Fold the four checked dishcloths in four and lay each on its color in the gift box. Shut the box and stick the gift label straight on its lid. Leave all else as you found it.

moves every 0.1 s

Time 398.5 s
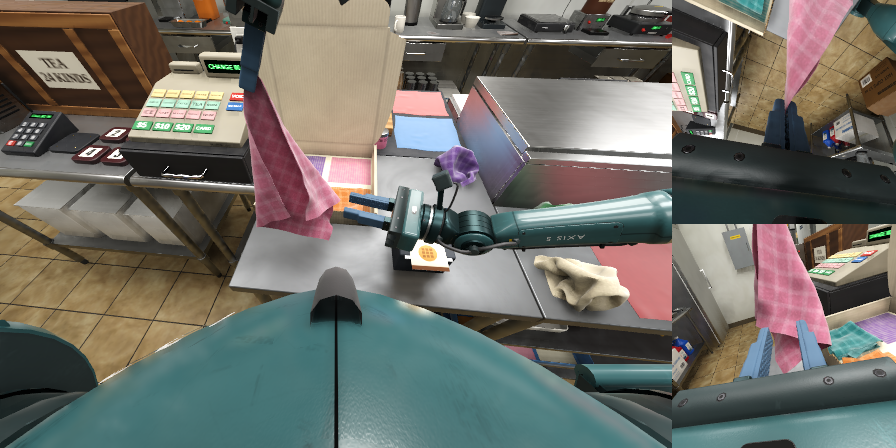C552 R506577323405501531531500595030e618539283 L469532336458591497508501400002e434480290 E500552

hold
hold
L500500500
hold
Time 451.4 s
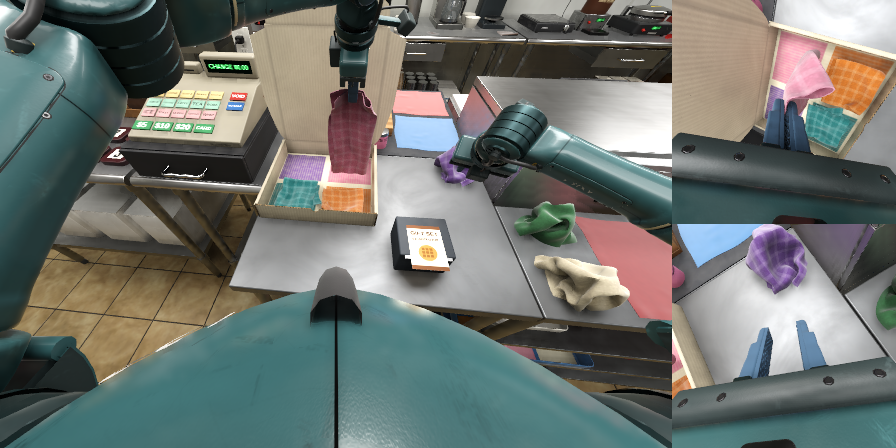C552 R581587359528577557590500456030e620555277 L510557386504591541491541409003e455511309 E500552

hold
hold
hold
hold
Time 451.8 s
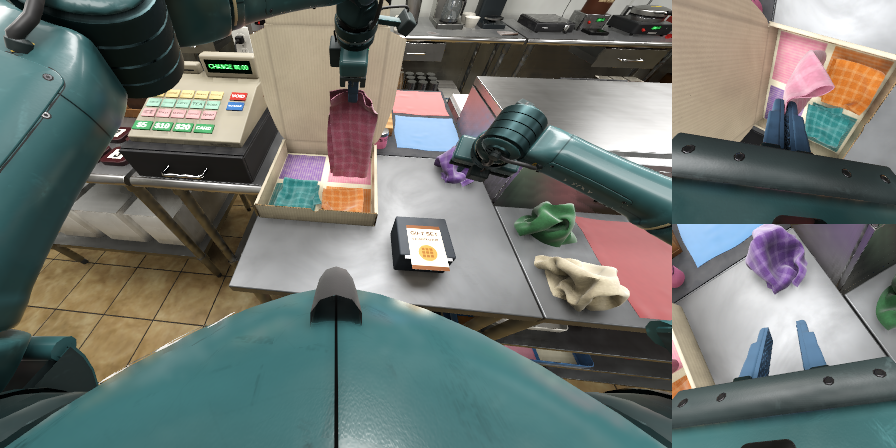C552 R581587359528577557590500456030e620556277 L510557386504591541491541409003e455511309 E500552

hold
hold
hold
hold
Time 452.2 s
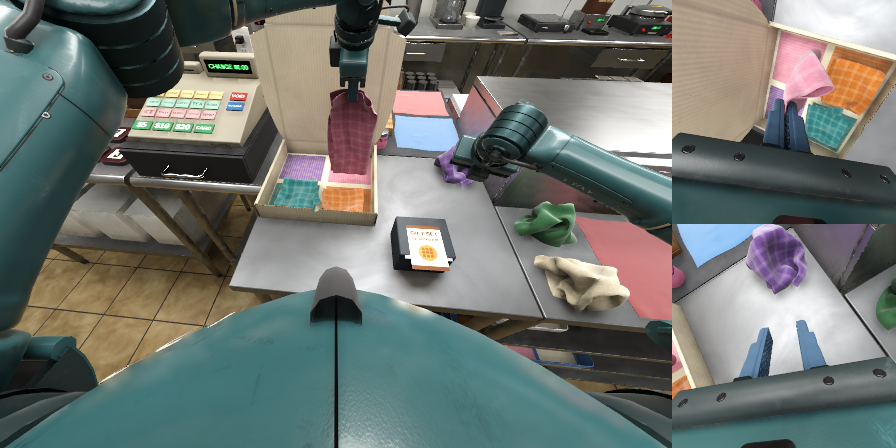C552 R581587359528577557590500456030e620555277 L510557386504591541491541409003e455511309 E500552

hold
hold
hold
hold
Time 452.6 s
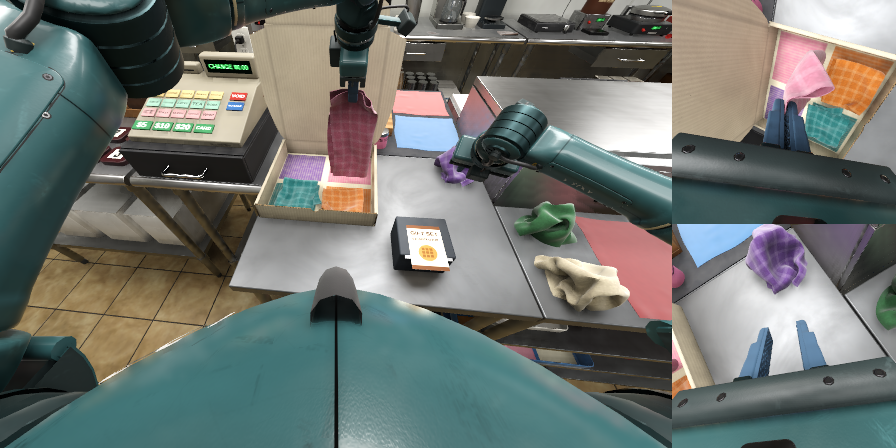C552 R581587359528577557590500456030e620555277 L510557386504591541491541409003e455511309 E500552

hold
hold
hold
hold
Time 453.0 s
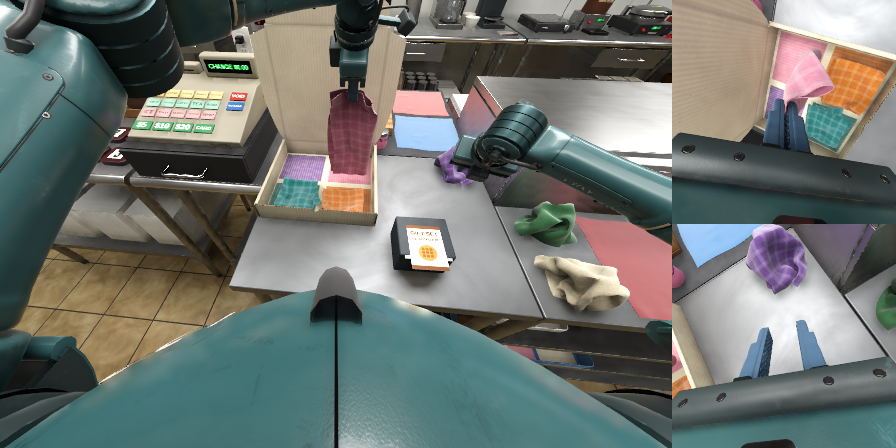C552 R581587359528577557590500456030e620555277 L510557386504591541491541409003e455511309 E500552

hold
hold
hold
hold
hold
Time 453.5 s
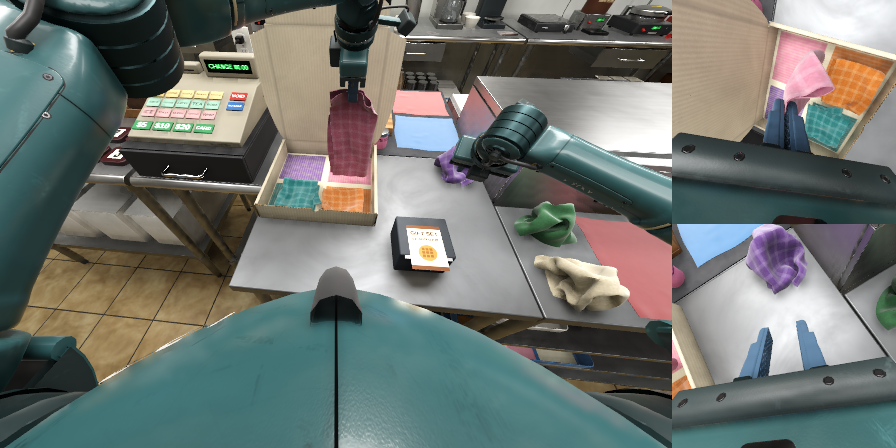C552 R581587359528577557590500456030e620556277 L510557386504591541491541409003e455511309 E500552

L500505503
L501511506
L501513506
L500512505
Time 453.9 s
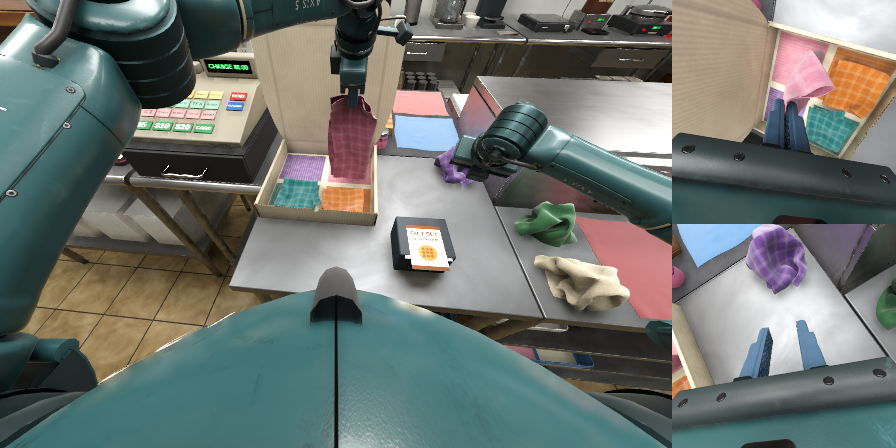C552 R581587359528577557590500456030e620555277 L510561388504591541491541409003e457513310 E500552

L500509505
L501508505501500500500
L501508504
L500508504502500500500
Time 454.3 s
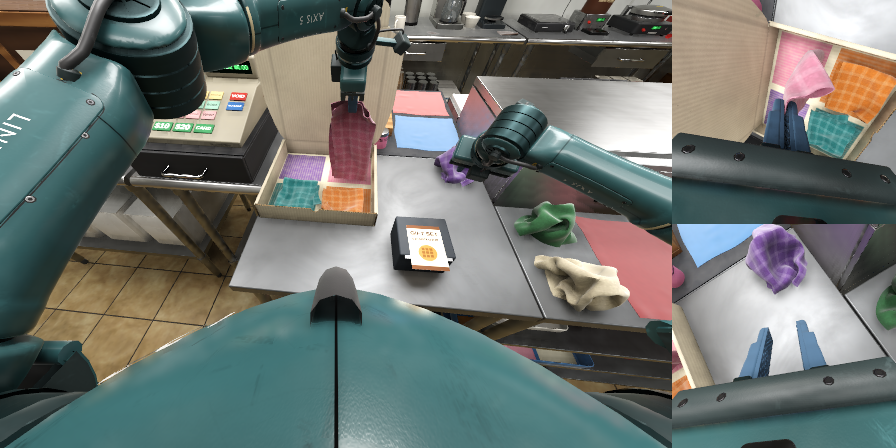C552 R581587359528577557590500456030e620555277 L510565389504591542491542410003e458516310 E500552

L500507506503500500500
L500506509503500500500
L501505510503500499500
L501505510504500499500
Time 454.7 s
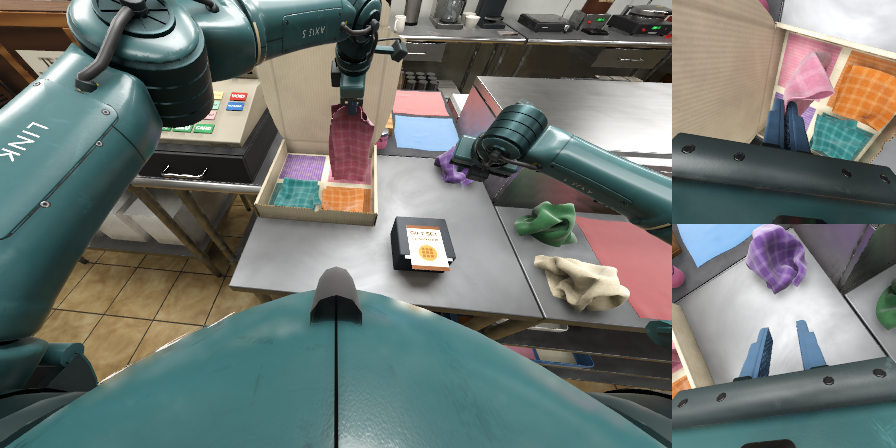C552 R581587359528577557590500456030e620555277 L510568393505589546492546412003e459518311 E500552

L501506511505500500500
L501508512505500500500
L502508513506500499500
L501508513506500499500
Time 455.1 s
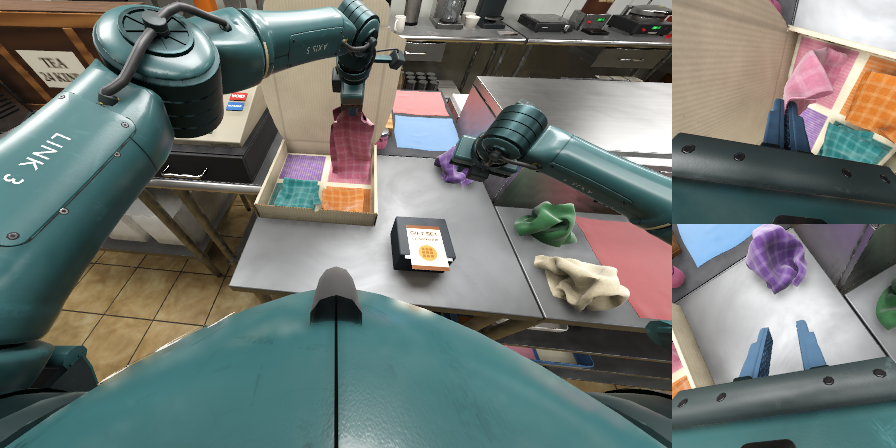C552 R581587359528577557590500456030e620555277 L511571398506585553492553415003e460521311 E500552

L501509513506500499500
L501509512506500500500
L501509511506500500500
L501509511506500499500
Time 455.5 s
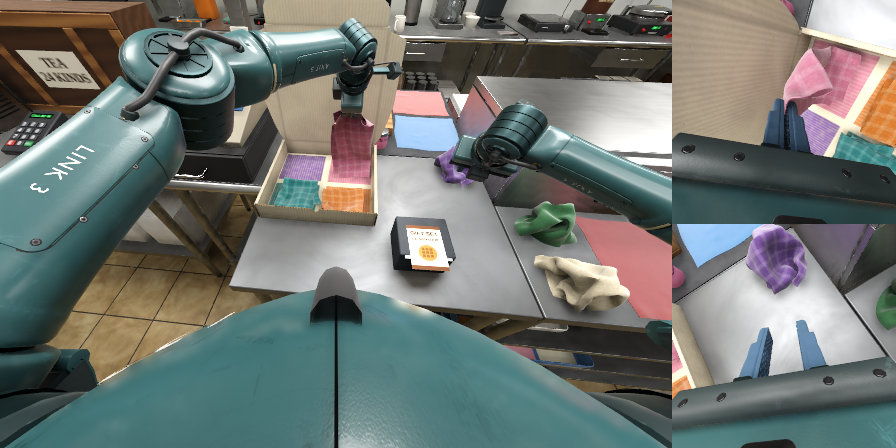C552 R581587359528577557590500456030e620555277 L511574403506581559492559420003e462525311 E500552

L501509510506500499500
L501509508506500500500
L501509507506501500500
L500508507505500499500
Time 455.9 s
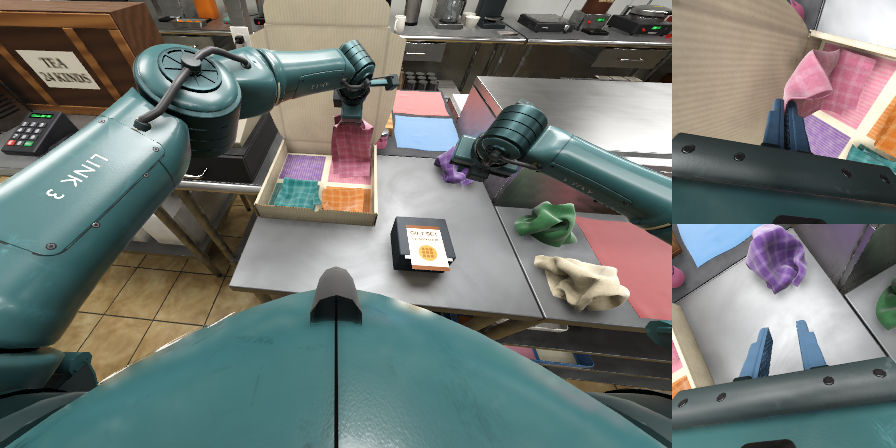C552 R581587359528577557590500456030e620556277 L512579407507575566493567426003e462528312 E500552

L499508508505500499500
L501509508505500500500
L501509507506500500500
L501508507506500499500
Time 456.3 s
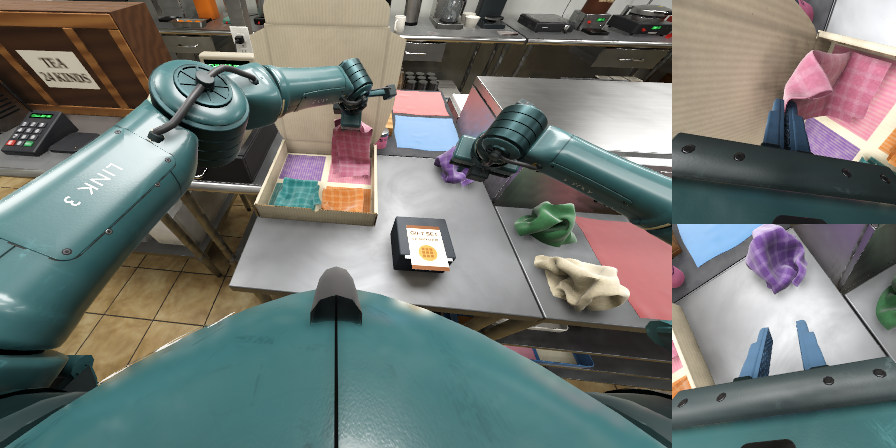C552 R581587359528577557590500456030e620556277 L512582410508569572493572431003e463531312 E500552

L501509506505500499500
L501510505505500499500
L502510505506500500500
L501510506505500500500e502513500
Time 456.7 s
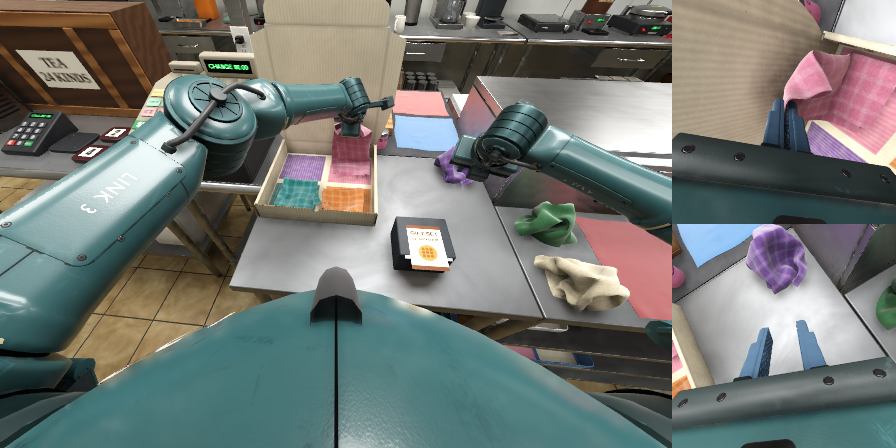C552 R581587359528577557590500456030e620555277 L513587413508563577494577437003e464535312 E500552

Re500500500 L501510505505500499500e501515500
L500509506506500499500e500513500
L501509505506500500500
L501509505505500500500
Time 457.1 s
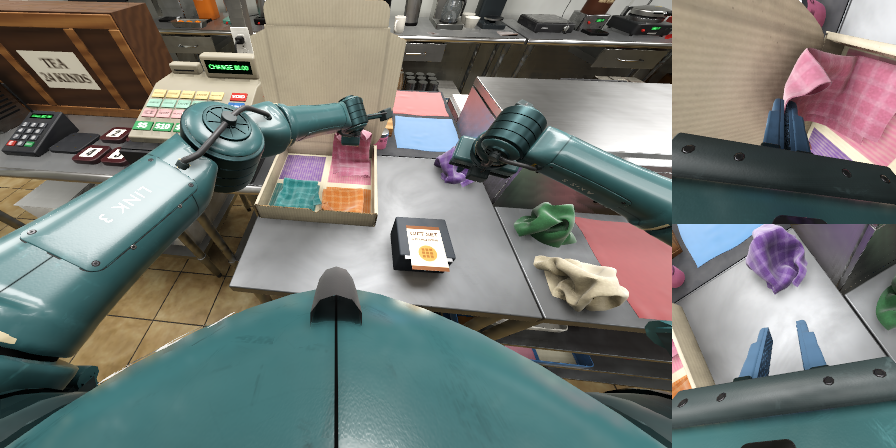C552 R581587359528577557590500456030e620556277 L513591415509557582495582443003e465541311 E500552

L500505503
L500502501
hold
hold
